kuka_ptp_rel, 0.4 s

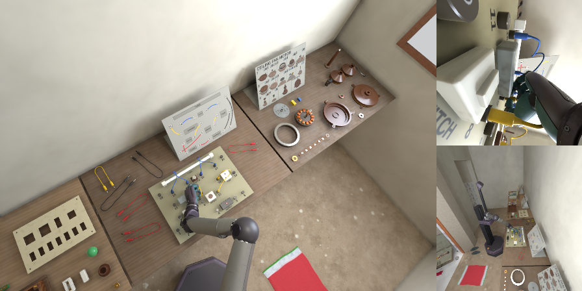R joints 31 76 37 101 15 -66 -104, 641 -93 38, 39 -74 -55, 90 42 8, 0, tips 15 35 106, 19 55 109, 6 45 62, -10 43 56, -22 42 50. Torso joints 741. Base. Camera 355 14 1323, 35 -20 -91, -31 -95 9

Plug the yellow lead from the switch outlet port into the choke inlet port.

PTP_REL {A1 0.22, A2 0.26, A3 -0.11, A4 0.06, A5 -0.44, A6 0.08, A7 0.60}
